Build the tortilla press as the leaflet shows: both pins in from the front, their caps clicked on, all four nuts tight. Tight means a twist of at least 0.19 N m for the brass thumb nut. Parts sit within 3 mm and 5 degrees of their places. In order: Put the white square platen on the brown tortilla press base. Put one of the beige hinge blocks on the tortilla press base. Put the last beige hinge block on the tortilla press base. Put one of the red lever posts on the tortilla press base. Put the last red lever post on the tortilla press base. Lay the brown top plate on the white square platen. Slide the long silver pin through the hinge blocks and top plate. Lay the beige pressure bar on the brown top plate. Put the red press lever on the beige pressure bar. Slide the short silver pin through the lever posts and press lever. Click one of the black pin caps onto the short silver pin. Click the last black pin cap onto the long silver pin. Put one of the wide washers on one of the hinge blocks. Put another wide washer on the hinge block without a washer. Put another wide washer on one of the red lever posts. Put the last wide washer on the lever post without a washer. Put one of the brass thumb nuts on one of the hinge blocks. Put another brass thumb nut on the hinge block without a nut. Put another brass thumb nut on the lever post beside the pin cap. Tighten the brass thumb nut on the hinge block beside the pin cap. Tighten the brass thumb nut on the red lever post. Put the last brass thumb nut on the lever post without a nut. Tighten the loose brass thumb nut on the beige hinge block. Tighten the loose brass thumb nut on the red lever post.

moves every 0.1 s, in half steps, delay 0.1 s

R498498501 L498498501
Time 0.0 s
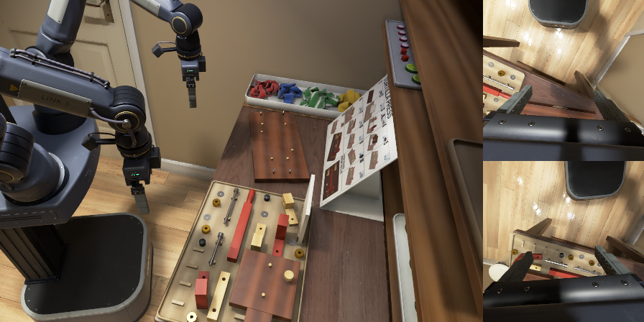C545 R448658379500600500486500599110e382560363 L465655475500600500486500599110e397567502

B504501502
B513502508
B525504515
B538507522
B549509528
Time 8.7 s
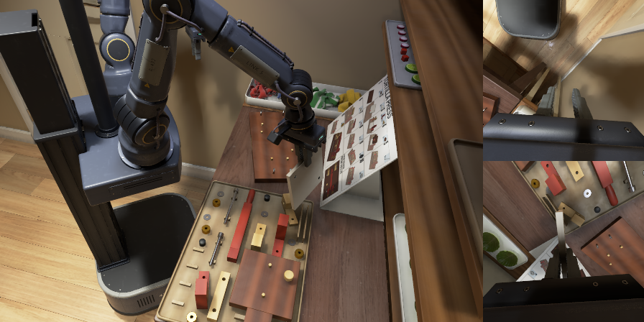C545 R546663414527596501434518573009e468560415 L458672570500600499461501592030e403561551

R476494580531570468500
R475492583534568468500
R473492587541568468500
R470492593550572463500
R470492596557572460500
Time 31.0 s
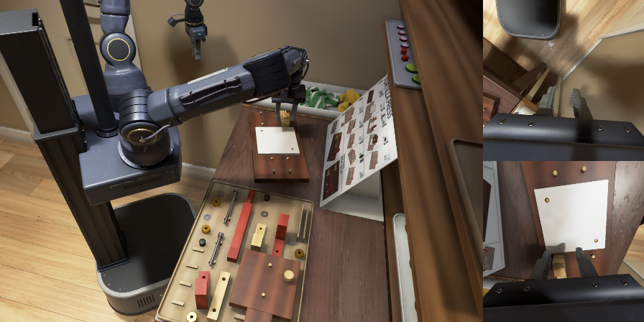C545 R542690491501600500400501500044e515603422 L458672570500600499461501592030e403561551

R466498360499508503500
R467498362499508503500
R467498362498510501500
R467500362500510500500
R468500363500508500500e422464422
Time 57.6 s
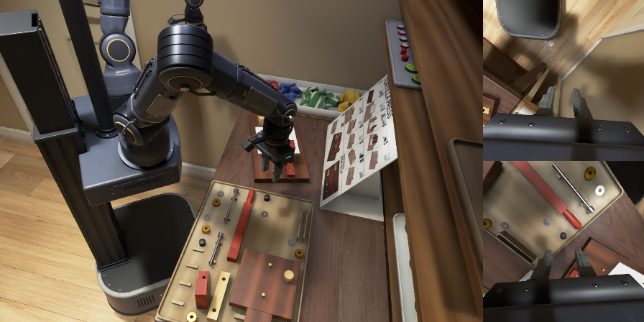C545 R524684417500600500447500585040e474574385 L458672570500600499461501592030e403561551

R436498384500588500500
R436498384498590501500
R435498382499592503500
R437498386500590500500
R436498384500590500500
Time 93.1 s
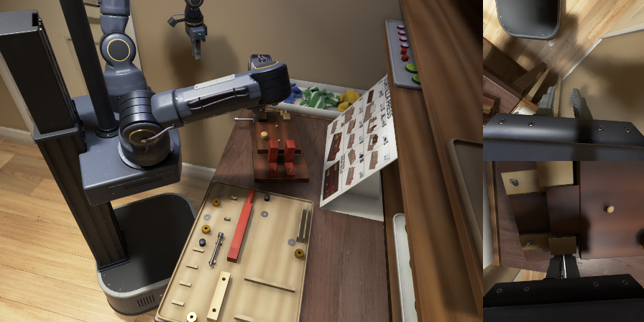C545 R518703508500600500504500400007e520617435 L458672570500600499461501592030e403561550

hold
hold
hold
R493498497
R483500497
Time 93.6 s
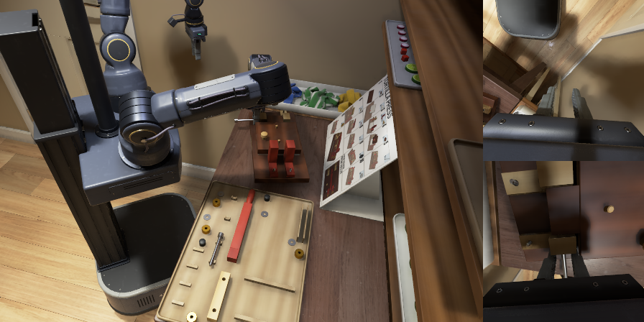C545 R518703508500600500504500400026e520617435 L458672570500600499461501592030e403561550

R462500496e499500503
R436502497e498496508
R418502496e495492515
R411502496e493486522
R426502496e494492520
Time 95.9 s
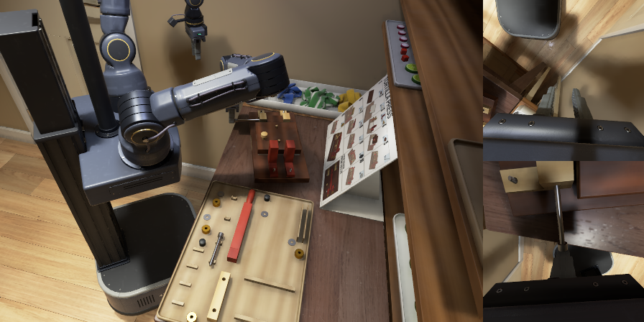C545 R496704507500600500504500400000e518614439 L458672570500600499461501592030e403561550

R511496498
R511496498
R512496500
R512498500
R512498500
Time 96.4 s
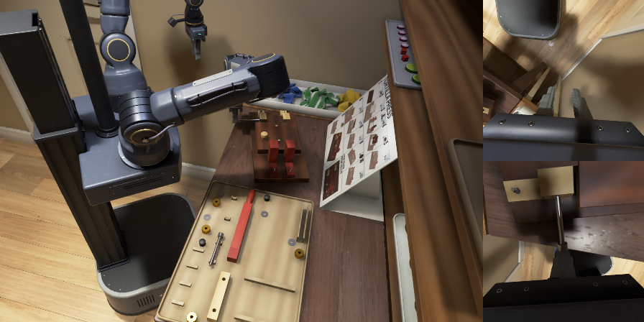C545 R499704507500600500504500400000e518614438 L458672570500600499461501592030e403561550

R509498499
R509498499
R512498500
R512498500
R512498500
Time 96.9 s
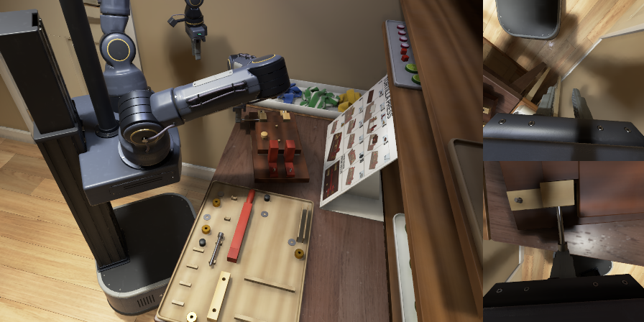C545 R502703507500600500504500400000e518614437 L458672570500600499461501592030e403561550

R509498499
R511498498
R512498500
R512498500
R509500499
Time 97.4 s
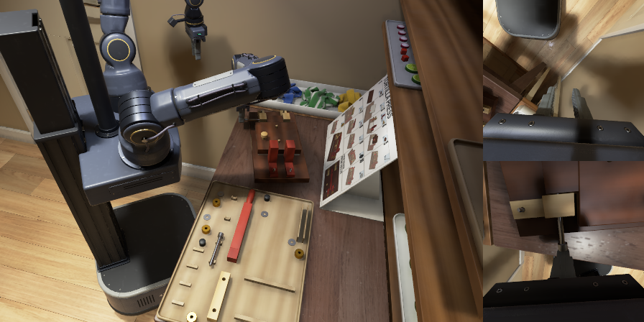C545 R505703508500600500504500400000e519614437 L458672570500600499461501592030e403561550

R509500499
R512500500
R512498500
R512498500e504510495
R511498498
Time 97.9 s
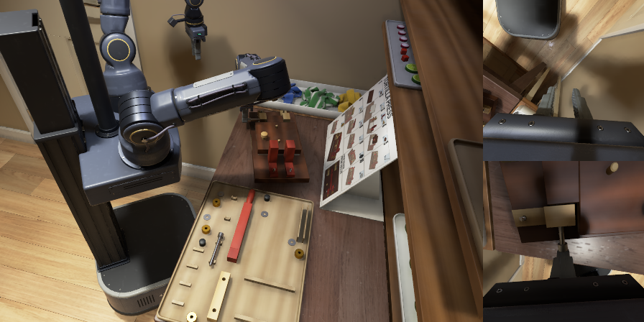C545 R508703508500600500504500400000e519614436 L458672570500600499461501592030e403561550

R511500498
R512498500
R512498500
R511498498
R509500499
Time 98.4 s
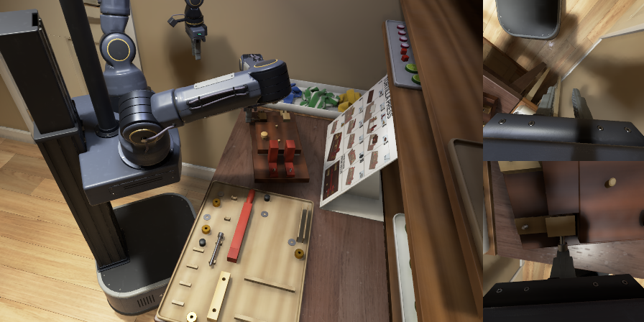C545 R512703508500600500504500400000e519616435 L458672570500600499461501592030e403561550

R510500501
R512500500
R512498500
R511498498
R509498499
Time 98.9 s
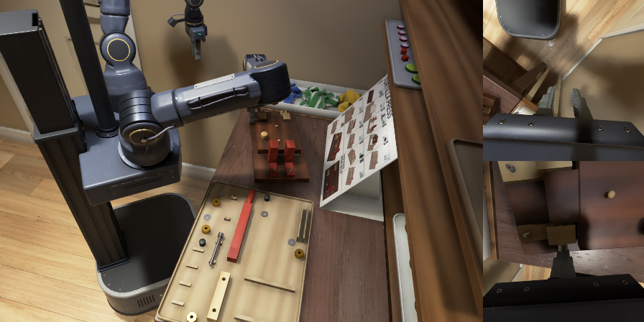C545 R514703508500600500504500400000e520616435 L458672570500600499461501592030e403561551

R509500499
R507500500
hold
hold
R502484499
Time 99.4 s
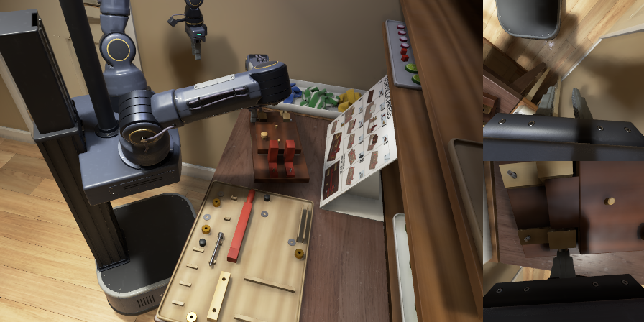C545 R516703508500600500504500400000e520617435 L458672570500600499461501592030e403561551

R502468499500500500538
R499448498
R499442496
R497458488502504499500e495480482
R494482473500508500500
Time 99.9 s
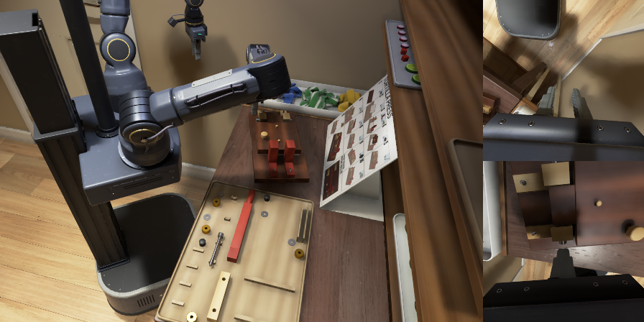C545 R516693507500600500504500400002e518611433 L458672570500600499461501592030e403561551

R489494440500520500500
R486498406500530500500
R483500379500538500500e478464397
R481500369500542500500e468462389
R480498367500542500500e455458391
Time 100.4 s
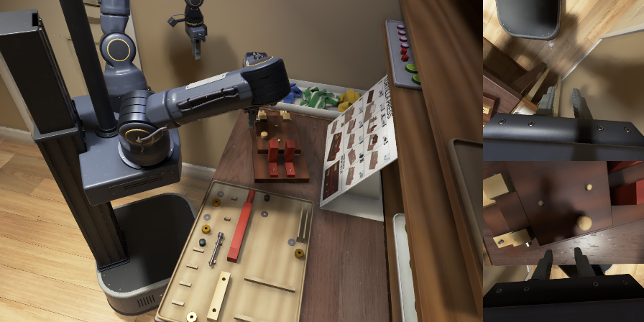C545 R513692486500600500480501402038e515604416 L458672570500600499461501592030e403561550

R479498366498542501500e442452392
R478498361498544501500e427450395
R478498361498544501500
R477498359500544500500
R477500359500544500500
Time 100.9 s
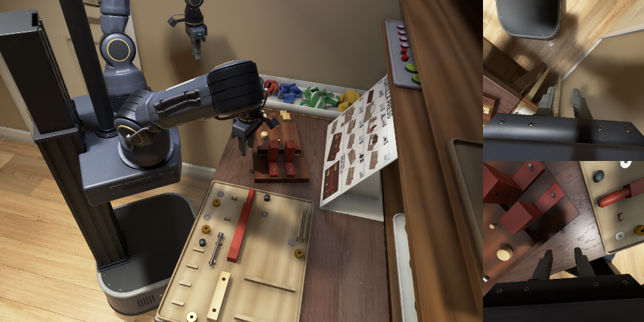C545 R508692451500600500444500417038e498592389 L458672570500600499461501592030e403561551

R478498361500544500500e383444445
R478498364498544501500e384448466
R477498359498544501500e388448485
R477498359498544501500
R477498362500544500500
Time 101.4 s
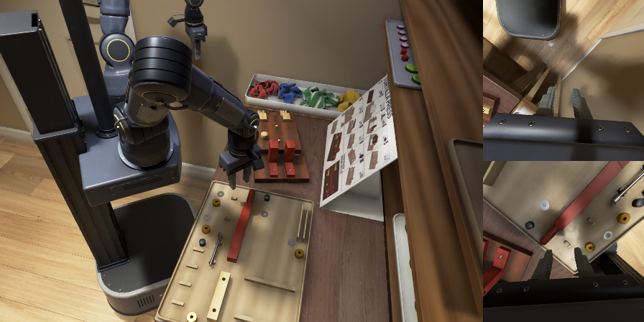C545 R503692414500600500416500446038e468577377 L458672570500600499461501592030e403562551

R478500364500544500500
R477498359498546501500
R480498363498544501500
R478500361497544499500
R478500361499542498500
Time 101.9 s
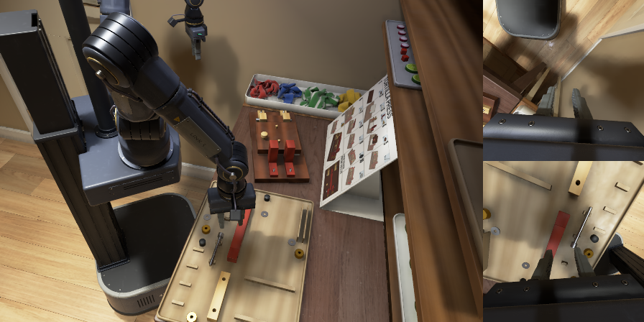C545 R497692379500600501401500483038e452570379 L458672570500600499461501592030e403561551

R478502361500544500500e492514477
R481508364498542501500
R484534384498536501500
R484558410500528500500
R490556449500516500500
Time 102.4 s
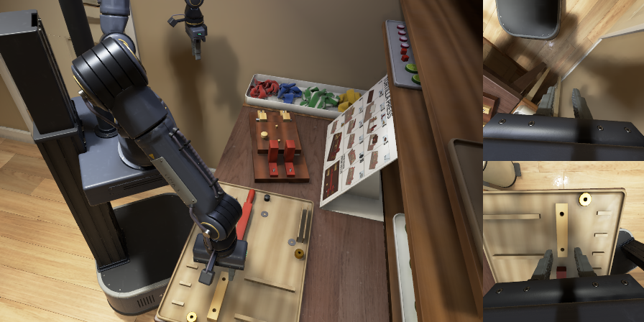C545 R492697345500600501402500519038e449576370 L458672570500600499461501592030e403561551

R495542477497508499500
R501520497
hold
R499498503500500500500
hold
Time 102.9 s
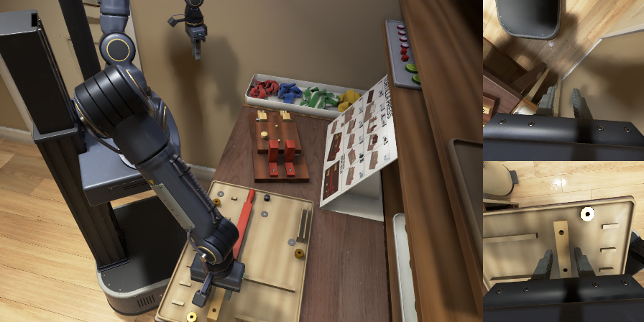C545 R492704341500600500403500525038e450583363 L458672570500600499461501592030e403561551

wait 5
R499500503
hold
hold
hold
R498504501
R498512501
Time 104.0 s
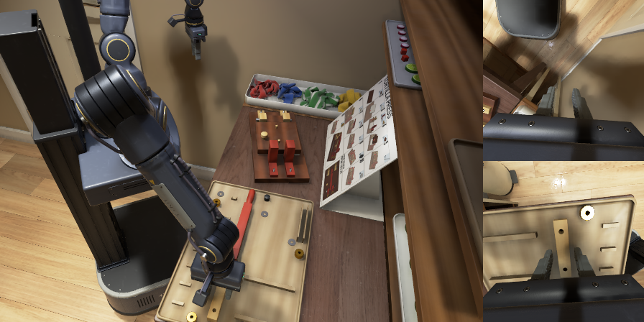C545 R492705341500600500403500525038e450583363 L458672570500600499461501592030e403561551

R501522502
R501528502
R500524500
R500514500
hold
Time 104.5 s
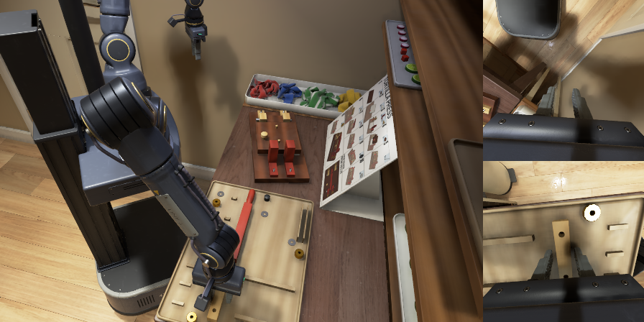C545 R492710341500600500403500524038e452587360 L458672570500600499461501592030e403561551

R498500501
hold
R498500501500498500462
hold
hold
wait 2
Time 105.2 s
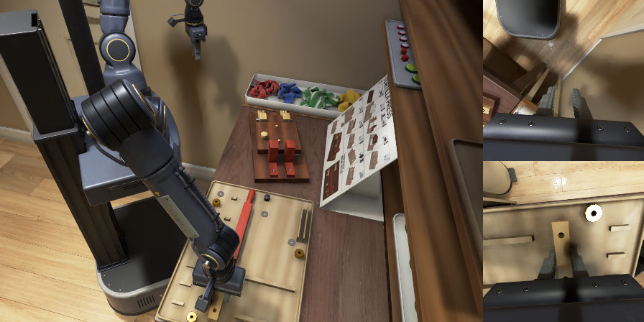C545 R492711341500600500403500524024e452588360 L458672570500600499461501592030e403561551

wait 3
R497488499
R497474499
R497446499
R498418501
R499400506
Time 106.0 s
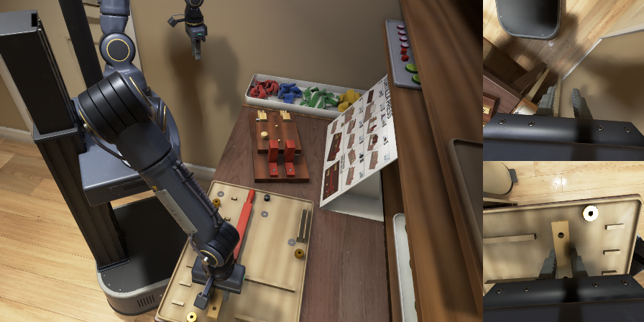C545 R492706341500600500403500524023e451584363 L458672570500600499461501592030e403561551

R501398516e500434577
R512402540500498500500e511432591
R523412568500496500500
R532434601500494500500
R538458623503494501500
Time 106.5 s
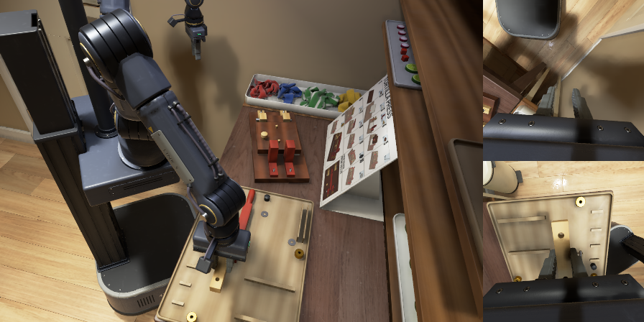C545 R495681348500600499403501522023e450567383 L458672570500600500461500592030e403561551

R541482631503494501500
R539494632500492500500
R539498632500492500500
R539498632502492499500
R539500632502492499500
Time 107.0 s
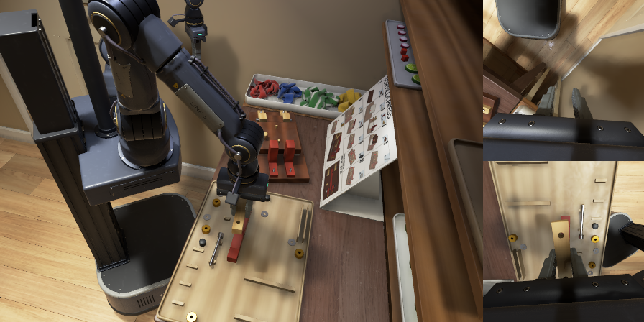C545 R505675382500600499401500516023e451561395 L458672570500600499461501592030e403561551

R541500631502492499500
R541500631502494499500e555540445
R541502628502494499500e577550450
R539502630502494499500
R537500629500492500500
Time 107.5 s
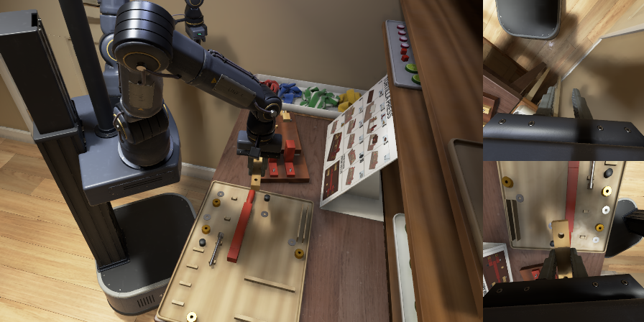C545 R516676416500600500400500509023e463569385 L458672570500600499461501592030e403561551

R538498631502492499500
R541498631502494499500
R540498634502494499500
R539498632500492500500e600554566
R541500631500492500500
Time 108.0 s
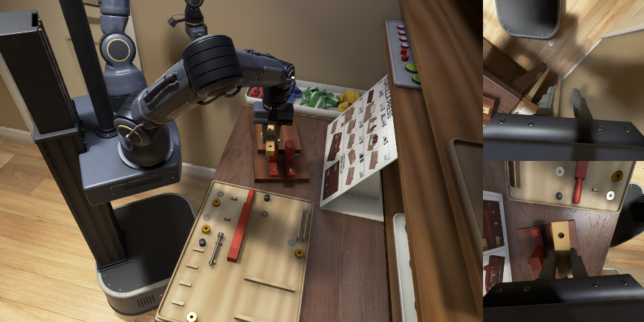C545 R527676451500600500400500503023e490582391 L458672570500600499461501592030e403561551

R539506625502492499500
R531524606502494499500
R524544580502496499500
R513566546
R506574520e530546524
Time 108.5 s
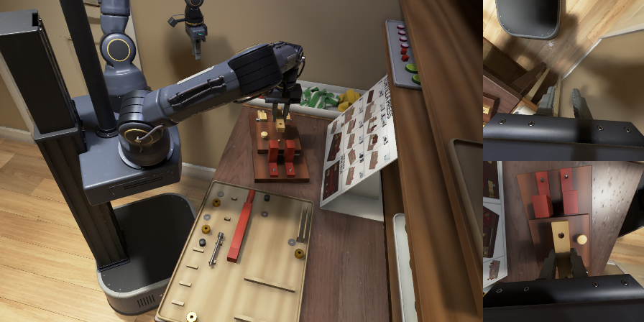C545 R536681480499600500400499497023e510595412 L458672570500600499461501592030e403561550

R501556502e519534507
R498532497e510520501
hold
R499502498
hold
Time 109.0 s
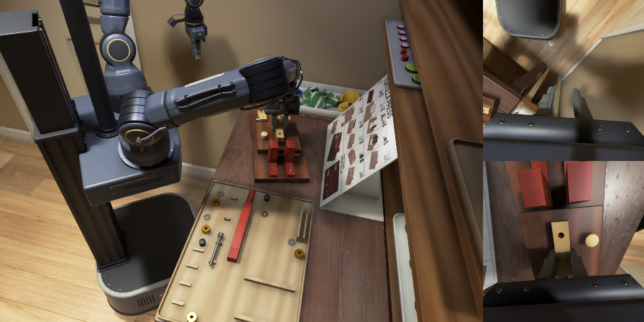C545 R537693483500600500400500497023e514603415 L458672570500600499461501592030e403561550

hold
hold
hold
R498498497
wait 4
R497500499
hold
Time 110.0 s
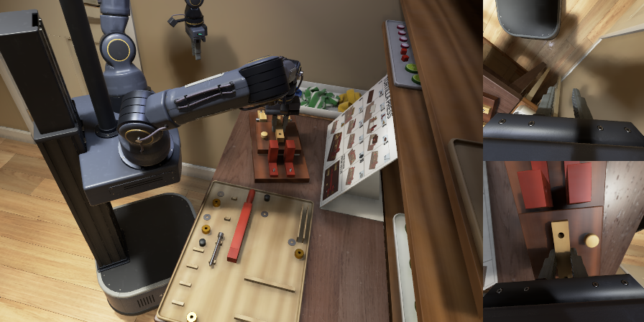C545 R537693483500600500400500497023e514603415 L458672570500600499461501592030e403561550

R496502498
R496504498
R499508498
R499510498
R499510498
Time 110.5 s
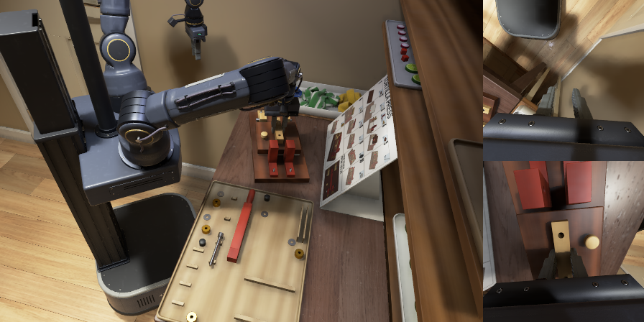C545 R537695483500600500400500497023e514603415 L458672570500600499461501592030e403561550

R497508499
R499496498
hold
hold
hold
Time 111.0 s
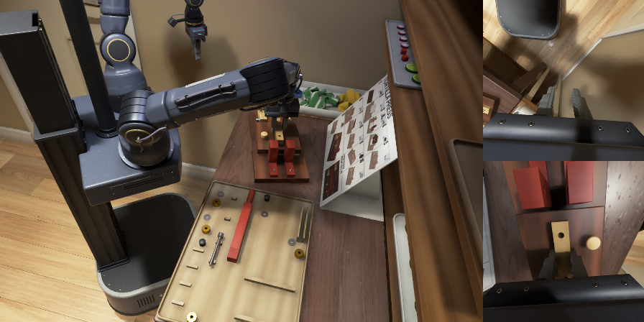C545 R537695483500600500400500497023e515603415 L458672570500600499461501592030e403561550

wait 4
R500498500
R498498501
hold
R496500501
R496500498
hold
R498498497
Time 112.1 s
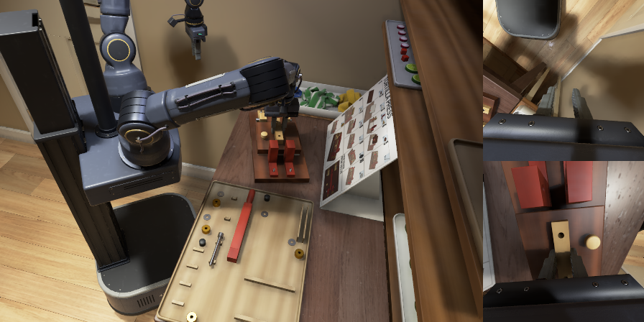C545 R537696483500600500400500497023e515603415 L458672570500600499461501592030e403561550

R499498496
hold
R502498499
hold
R498502501
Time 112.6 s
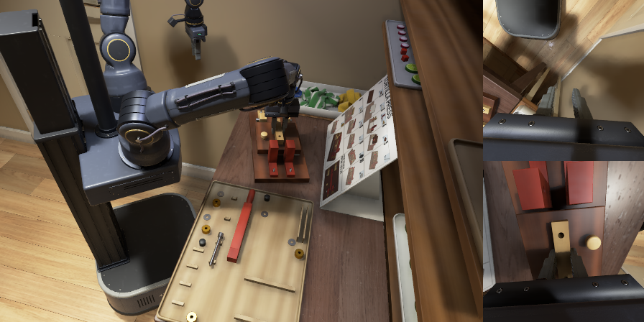C545 R537695482500600500400500497023e515603415 L458672570500600499461501592030e403561550

R497504499
R497508499
R497508499
R497506499
hold
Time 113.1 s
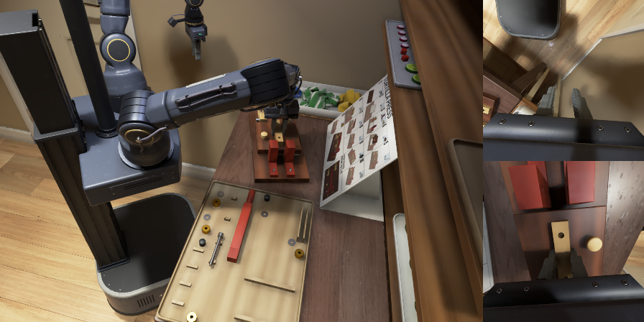C545 R537697483500600500400500497023e515604415 L458672570500600499461501592030e403561550

R499500498
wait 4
R498498501
hold
R498498501
R498498501
hold
hold
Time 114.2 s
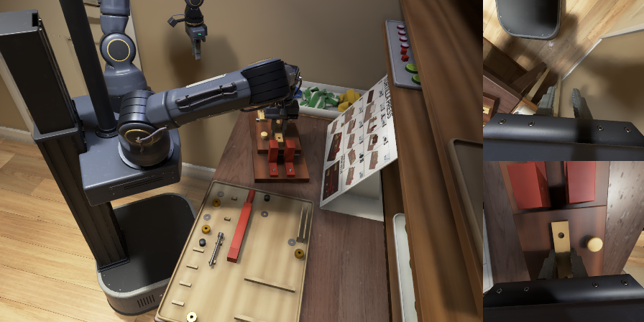C545 R537698483500600500400500497023e515604416 L458672570500600499461501592030e403561550

R498500501500500500515
hold
hold
hold
R499498498
hold
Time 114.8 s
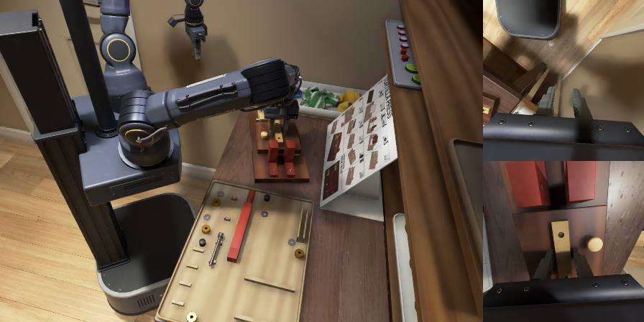C545 R537698483500600500400500497038e515605416 L458672570500600499461501592030e403561550

R499498498
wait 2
R499488498
R499474498500500500505
R499444498
R498422497
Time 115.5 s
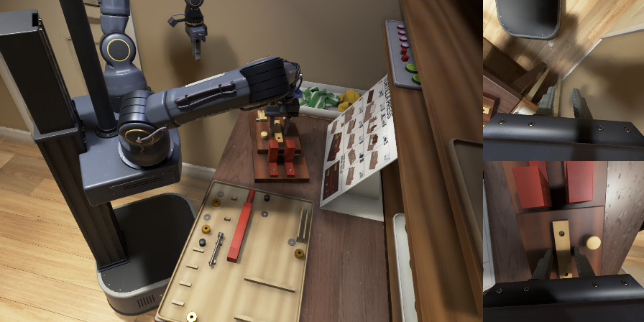C545 R537694483500600500400500497038e515603415 L458672570500600499461501592030e403561550

R492422481e474460474
R484440460500502500505e471464459
R475464425500506500497e461462437
R465482399500508500500e446456421
R459494379500510500500e432456415
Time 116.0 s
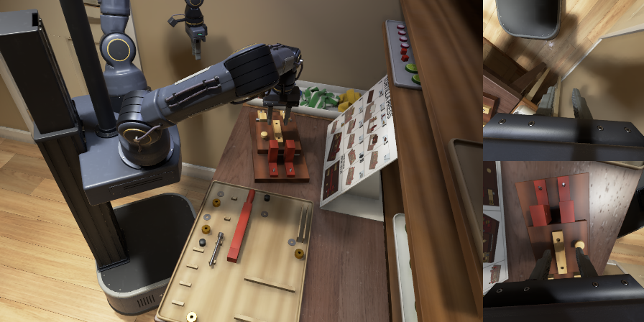C545 R533679472500600500400500500042e507593406 L458672570500600499461501592030e403561550

R455498369500510500500e419452417
R457500368500510500500e410452428
R457500368498510501500e402452442
R455500369498510501500e396452458
R453498370500512500500e393450475
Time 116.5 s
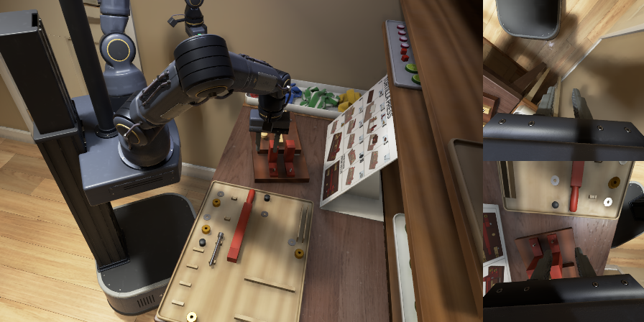C545 R522679438501600500400500509040e484580386 L458672570500600499461501592030e403561551

R456502371500512500500
R456508366498510501500
R456528371498510501500
R457548373500510500500
R457570375500510500500
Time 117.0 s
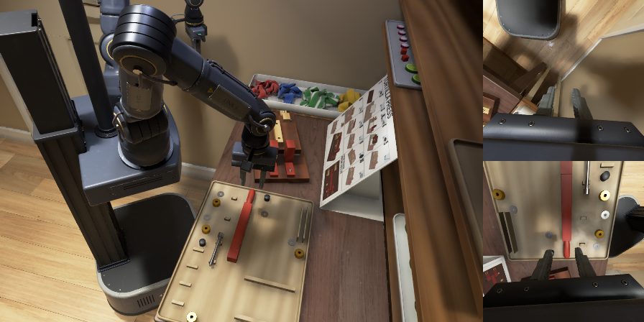C545 R511683404500600500402500518040e460568384 L458672570500600499461501592030e403561551

R462580391498508501500
R471582419498506501500
R483568452
R491544479499502498500e515532469
R496524493
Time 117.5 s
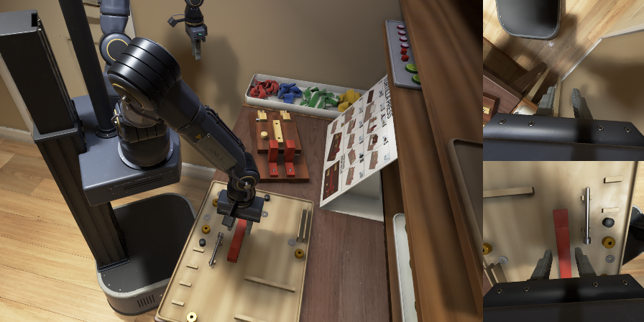C545 R503702383500600500403500524040e461577373 L458672570500600499461501592030e403561551

hold
hold
hold
R499506498
R500514500
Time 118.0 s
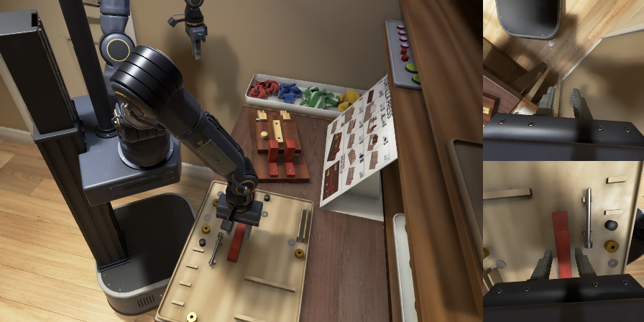C545 R503704383501600500403501524040e463579371 L458672570500600499461501592030e403561551

R500524500
R501528502498500501500
R498524501
R498514501
hold
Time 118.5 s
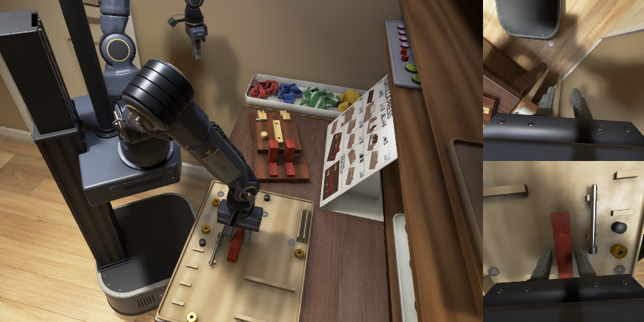C545 R503710383500600499403500524040e467583369 L458672570500600499461501592030e403561551

R498500501
hold
R498500501500500500460
hold
hold
R497498499
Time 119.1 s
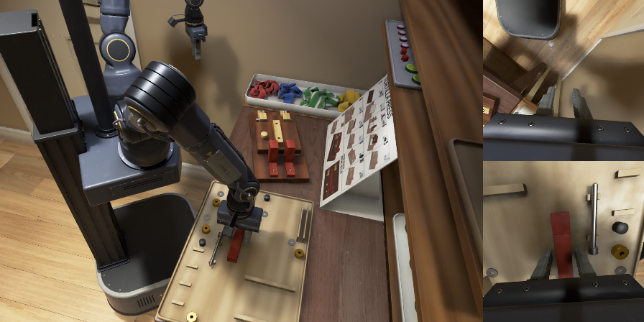C545 R504711383500600499403500524039e468584368 L458672570500600499461501592030e403561551

hold
hold
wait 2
R498488501
R498474501
R497446499
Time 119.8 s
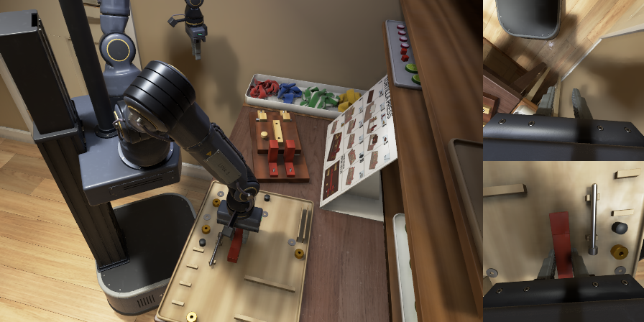C545 R503710383500600499403500524025e467583369 L458672570500600499461501592030e403561551

R498418501
R502402511
R509400525502498499500
R520410556503494501500
R533424586501492502500
